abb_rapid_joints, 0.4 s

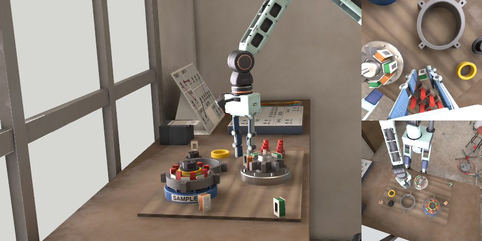R joints 8 41 21 107 -24 36 -30, 499 71 59, 0 0 -100, 85 -52 0, 34. Torso joints 380. Base. Camera 272 1652 495, 26 -95 -20, -97 -25 -6
MoveAbsJ [8.0,41.1,21.2,107.4,-24.0,36.2,-30.3], vmax, fine, tool0;
g_MoveTo 33.8;
Set_torso [379.5];
Set_base [0.0,0.0,0.0];

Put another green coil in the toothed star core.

MoveAbsJ [7.2,43.1,20.0,107.3,-25.0,34.1,-29.5], vmax, fine, tool0;
Set_base [-0.1,0.0,0.0];
